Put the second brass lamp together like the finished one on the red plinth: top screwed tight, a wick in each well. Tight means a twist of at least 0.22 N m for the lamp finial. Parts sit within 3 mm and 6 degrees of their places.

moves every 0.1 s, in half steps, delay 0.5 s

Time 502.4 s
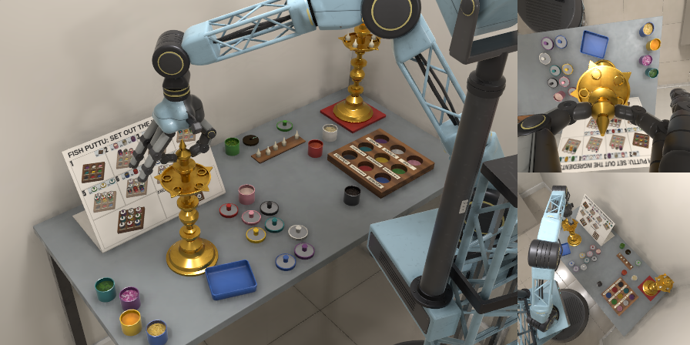C539 R453735553500600500412500452031t500471657i530612667m500525659r470612667e564636549

R501500496500562500500i500496502m500481492r500498501
R498500498500562498500i500495502r500498501
R498500500500560498500
R498500500498560498500
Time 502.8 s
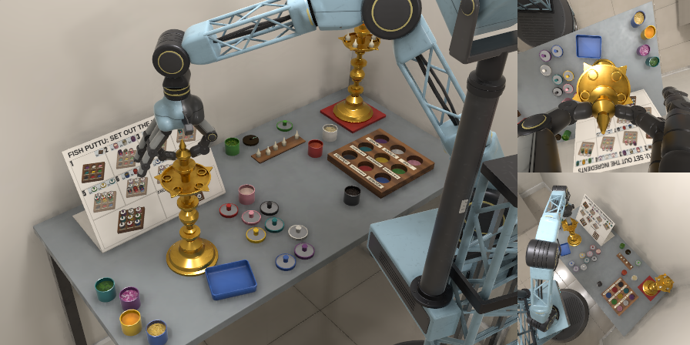C539 R453735553500600500401500487031t500471657i530601674m500525658r470602673e564636546

R498500498498562498500
R496500497498562498500
R498502498498560498500
R500502500498560498500t500514495m500486495r500499500
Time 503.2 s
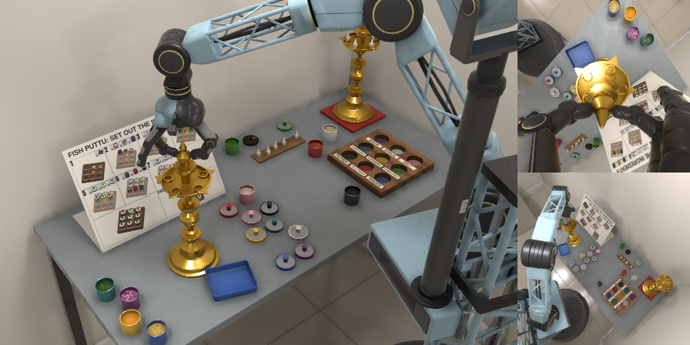C539 R454734554500600500404500528027t500471658i530595676m500521657r470600675e564635543

R500502500501560496500t500514495
R496500497501560496500t500512496r500498500
R496500497501560496500t500508498i500499501m500495500r500497501
R498500502498560498500t500505500m500499502r500496502
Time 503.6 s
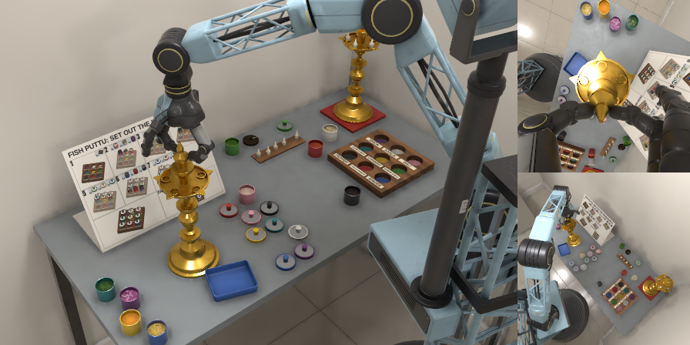C539 R454734554500600498421501562019t500474656i530595676m500516655r470599675e564635540

R500502502498560498500t500499501m500506504
R498502502498560498500t500497502m500508504r500499500
R498502500499560496500t500498503i500518490m500507505r500518490
R498502502499560496500t500494504i500531480m500508504r500531480
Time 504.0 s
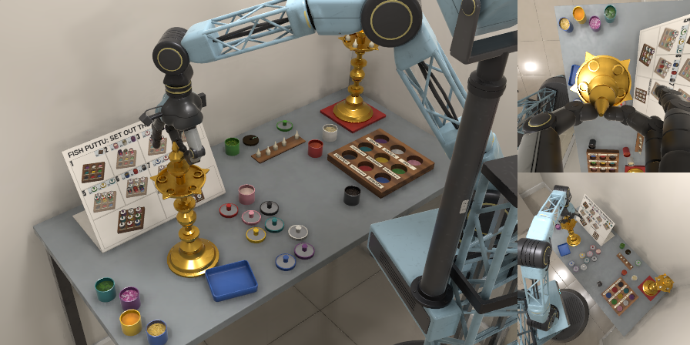C539 R454734554501600497453503588002t500483655i530595676m500508653r470597675e563634537

R500500502500492500500t500493504m500506502r500527482
R498502500t500492503i500514490
Rt500493503i500505496
hold
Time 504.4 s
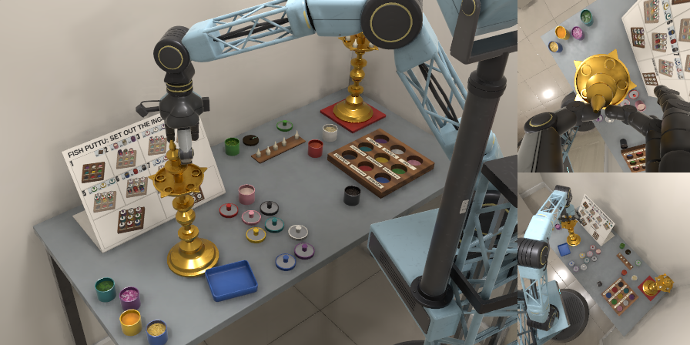C539 R455734554500600495499505600010t500482656i530603672m500515659r470604672e563634535

hold
hold
hold
R498500500500500500500t500499502
